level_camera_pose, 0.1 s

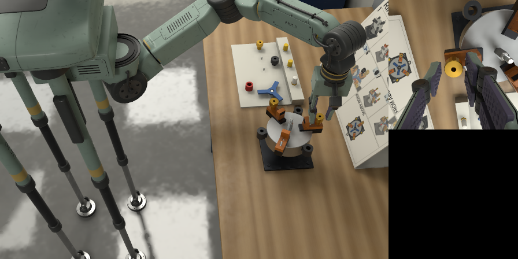R 301 850 703, 0 100 0, -100 0 8, 31. Base. Camera 1009, -3 79 61, 100 4 0
R575712426500600500400500508031 B500500500

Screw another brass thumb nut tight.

R575712426500600500400500509014
